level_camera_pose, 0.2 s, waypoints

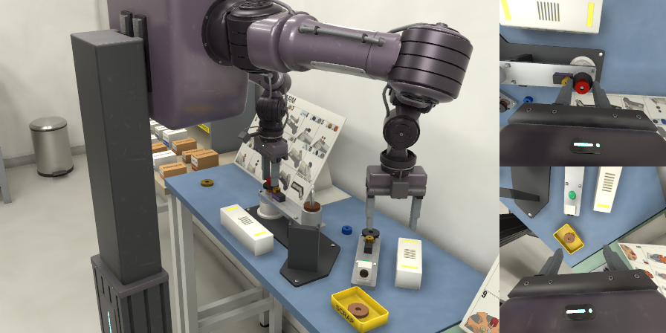R 288 564 994, 0 100 0, 100 0 -5, 77. L 53 654 1408, 0 100 0, -47 -1 88, 38. Base. Camera 772, 0 40 92, 100 1 0
R572641499500600500600500495077 L513663602500600500453499588038 B500500500

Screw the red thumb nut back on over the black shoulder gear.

R572641499500600499600500495077 L513664602500600500453500588000
